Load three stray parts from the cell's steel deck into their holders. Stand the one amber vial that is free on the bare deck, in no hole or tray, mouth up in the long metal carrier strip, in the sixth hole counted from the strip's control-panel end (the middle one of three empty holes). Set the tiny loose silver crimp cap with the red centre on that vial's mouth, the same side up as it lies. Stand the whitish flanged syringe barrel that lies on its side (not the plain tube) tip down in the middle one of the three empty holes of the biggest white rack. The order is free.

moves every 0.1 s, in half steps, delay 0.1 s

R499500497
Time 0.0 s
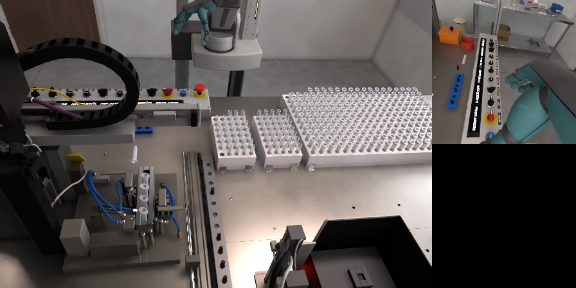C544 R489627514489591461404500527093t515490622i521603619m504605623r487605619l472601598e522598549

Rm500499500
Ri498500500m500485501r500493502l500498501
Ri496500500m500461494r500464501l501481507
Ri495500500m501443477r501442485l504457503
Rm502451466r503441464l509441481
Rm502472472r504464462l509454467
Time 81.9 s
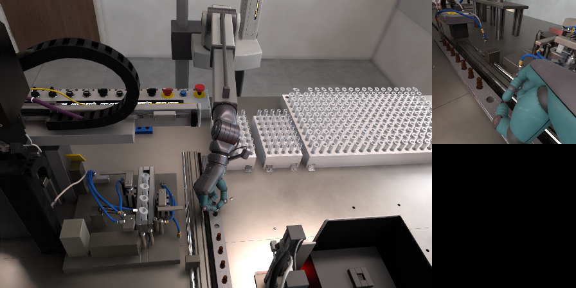C544 R518697382530583453425491435000t518537604i519557604m507533578r492529570l483531562e522660451

Rt500499500i500501500r499500500l500500499
Rr500500499l499500500
Rt500498500i500502500m500500501r500500499l500500501
Rt499495502i499505501m500501503r500501503l500500502
Rt499492501i498508502r500500504l500501502
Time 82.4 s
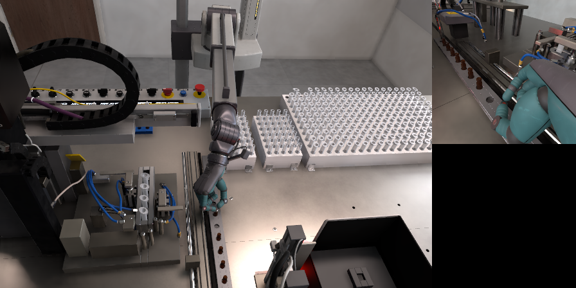C544 R518697382530583453425491435000t519536604i519558604m507533578r492530570l482531562e522660451

Rt499493501i498508501m500501503r500500504l500501502
Rt500496500i499505500m500501503r500501504l500501506
Rt500499499m500501503
Rm500501503r500501502l500501505
Rm500501503
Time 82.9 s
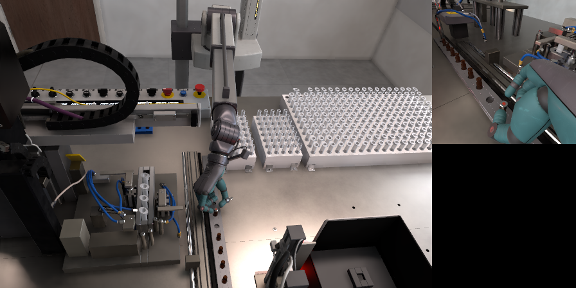C544 R518697382530583453425491435008t518528604i518568605m507535584r492531578l482532569e522660451

Rm500501503
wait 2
R500482504498500499500
R505466515496500500500
R513460544488502502500
R520462573480504503500
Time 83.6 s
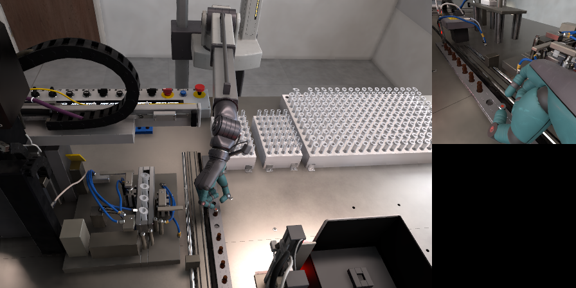C544 R519693385530582451424489435009t518528604i518568605m507536586r492531578l482532570e522658453

R523466589476502501500
R521470588477498499500
R512478572479496498500
R507486548486496499500
R504494523
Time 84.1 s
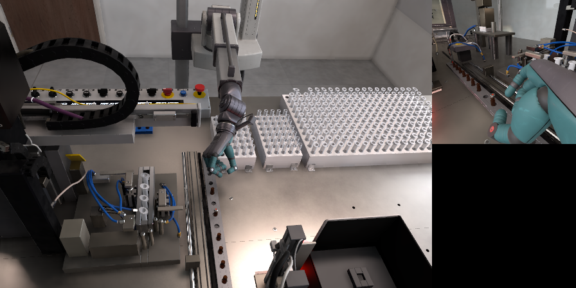C544 R524684405530570436425476439009t518528604i518568605m507536586r492531578l482532570e527658479

hold
hold
hold
hold
hold
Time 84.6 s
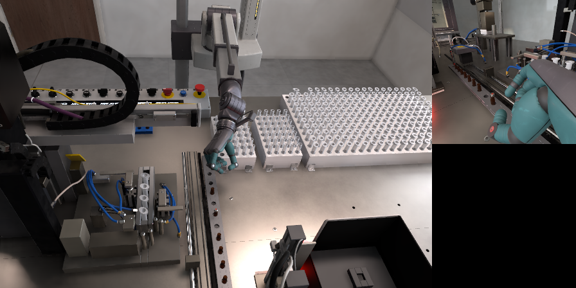C544 R525684407530569435425475439009t518528604i518568605m507536586r492531578l482532570e527659483

hold
hold
hold
hold
hold
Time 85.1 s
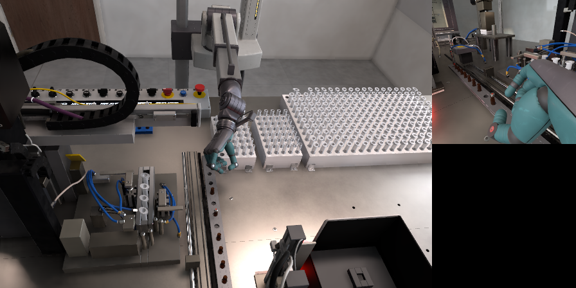C544 R524684407531569435425475439009t518528604i518568605m507536586r492531578l482532570e527659483

done
